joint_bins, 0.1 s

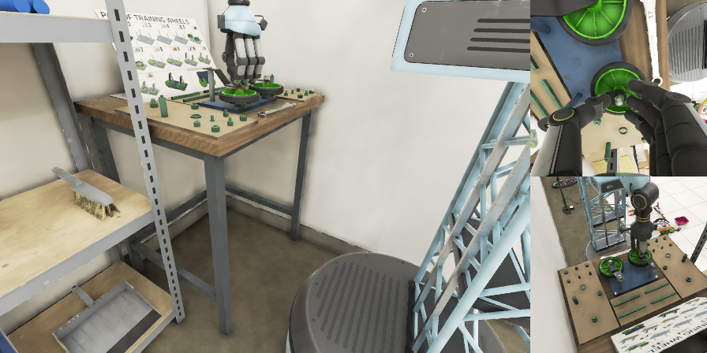R joints 46 40 44 121 -47 38 -127, 604 -95 904, 0 0 -100, -93 36 0, 26, tips 0 -26 176, 30 23 178, 0 23 178, -30 23 178. Torso joints 525. Base. Camera 149 585 1012, 40 -78 -49, -88 -48 3

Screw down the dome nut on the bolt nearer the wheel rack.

129 129 128 128 128 128 127 32 128 129 128 128 127 128 128 127 128 128 127 128 128 128 128 128
